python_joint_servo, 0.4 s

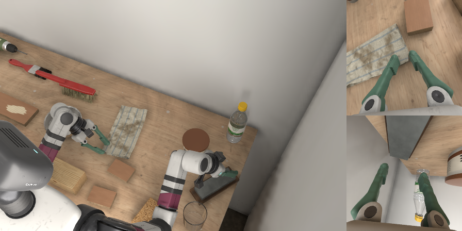R joints 21 11 96 -14 -82 36, 544 -359 84, 57 -37 -74, 54 84 0, 73. L joints 18 2 104 43 -105 112, 442 99 29, 8 -64 -76, -100 -1 -9, 25. Torso joints 832. Camera -79 -420 1213, 53 23 -81, 42 -91 2
right.servo_j([0.375, 0.185, 1.669, -0.246, -1.434, 0.633])
right.gripper.move(0.073)
left.servo_j([0.311, 0.028, 1.814, 0.759, -1.840, 1.949])
left.gripper.move(0.025)
torso.move(0.832)

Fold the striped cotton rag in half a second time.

right.servo_j([0.375, 0.185, 1.667, -0.246, -1.433, 0.634])
left.servo_j([0.295, 0.033, 1.786, 0.753, -1.811, 1.913])
left.gripper.move(0.000)
